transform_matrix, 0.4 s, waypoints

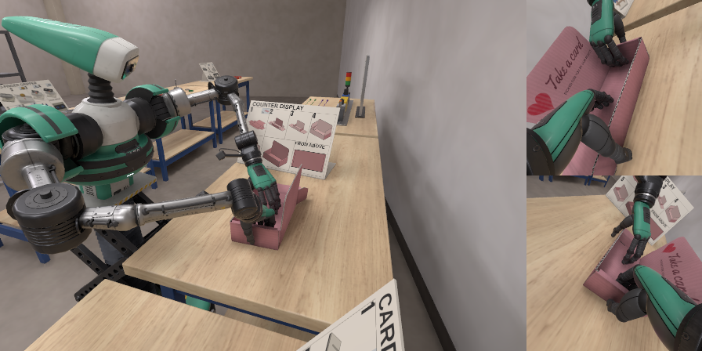R 544 -67 23, 0 4 -100, -7 100 4, 9, tips 15 38 122, 21 62 125, 4 62 124, -13 68 121, -27 61 109. L 499 107 17, 1 2 -100, -75 66 1, 96, tips 16 8 123, 21 -106 124, 4 -106 125, -13 -107 122, -28 -103 103. Base. Camera 771 -630 497, -30 85 -43, 95 32 -1
right matrix: -0.997 -0.071 0.002 0.544 -0.071 0.997 0.036 -0.067 -0.004 0.036 -0.999 0.023; gripper: 0.009; thumb: 0.015 0.038 0.122; index: 0.021 0.062 0.125; middle: 0.004 0.062 0.124; ring: -0.013 0.068 0.121; little: -0.027 0.061 0.109
left matrix: -0.662 -0.749 0.006 0.499 -0.749 0.662 0.016 0.107 -0.016 0.006 -1.000 0.017; gripper: 0.096; thumb: 0.016 0.008 0.123; index: 0.021 -0.106 0.124; middle: 0.004 -0.106 0.125; ring: -0.013 -0.107 0.122; little: -0.028 -0.103 0.103
base: 0.000 0.000 0.000

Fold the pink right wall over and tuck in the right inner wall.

right matrix: -0.997 -0.072 -0.002 0.546 -0.072 0.997 0.036 -0.067 -0.001 0.036 -0.999 0.023; gripper: 0.000; thumb: 0.017 0.057 0.114; index: 0.021 0.048 0.121; middle: 0.004 0.055 0.123; ring: -0.013 0.065 0.121; little: -0.027 0.059 0.109
left matrix: -0.663 -0.747 -0.046 0.496 -0.748 0.662 0.047 0.109 -0.005 0.065 -0.998 0.003; thumb: 0.015 0.008 0.123; middle: 0.004 -0.102 0.128; ring: -0.013 -0.107 0.121; little: -0.028 -0.104 0.102
